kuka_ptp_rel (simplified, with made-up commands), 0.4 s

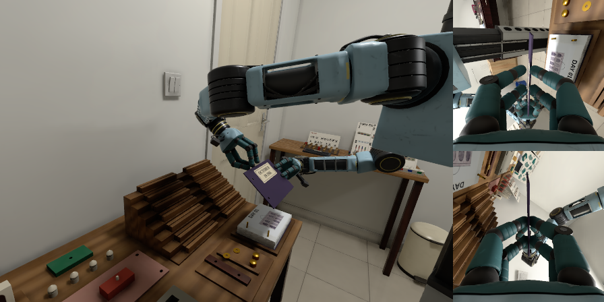R joints 22 9 -44 66 122 -73 -141, 375 112 183, -28 95 10, -53 -24 81, 0, tips 18 -6 130, 19 6 131, -19 6 130, -19 -6 130. L joints 74 48 -90 73 -55 109 53, 383 240 227, -73 -34 -59, 54 25 -81, 4, tips 18 9 130, 19 -11 130, -19 -11 131, -19 9 131. Torso joints 813. Base. Camera -101 684 454, 78 -56 -28, -56 -83 8

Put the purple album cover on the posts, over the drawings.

R: PTP_REL {A1 0.54, A2 1.05, A3 -1.35, A4 -1.51, A5 -1.06, A6 1.64, A7 7.90}
R: SET_ring({ring_x 0.0, ring_y 0.2, ring_z 0.9})
L: PTP_REL {A1 4.64, A2 10.30, A3 0.68, A4 22.39, A5 -12.45, A6 -12.15, A7 9.57}
L: GRIP(22.5)
L: SET_thumb({thumb_x 0.0, thumb_y 4.6, thumb_z 0.6})
L: SET_index({index_x 0.0, index_y -2.1, index_z 0.0})
L: SET_middle({middle_x 0.0, middle_y -3.1, middle_z 0.1})
L: SET_ring({ring_x 0.0, ring_y 3.6, ring_z 0.0})
